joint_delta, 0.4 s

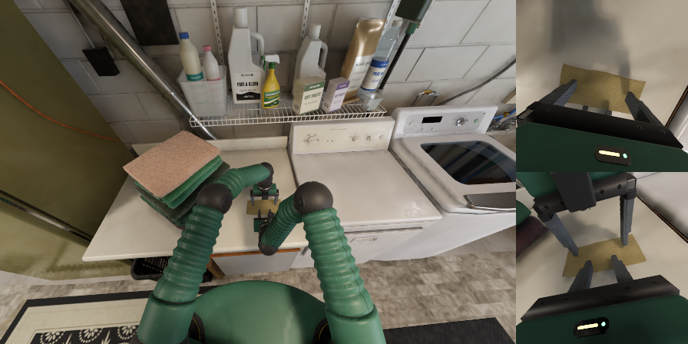R joints -12 62 21 122 29 -65 -19, 542 -33 24, 82 5 -57, 6 -100 0, 42. L joints -10 69 22 59 -24 56 36, 596 -30 29, 0 0 -100, 6 -100 0, 108. Torso joints 740. Base. Head 2 49. Camera 113 -26 837, 65 3 -76, 3 -100 -2

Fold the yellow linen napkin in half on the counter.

R497514498492496495502500 L500500500499500500500500 B500500500
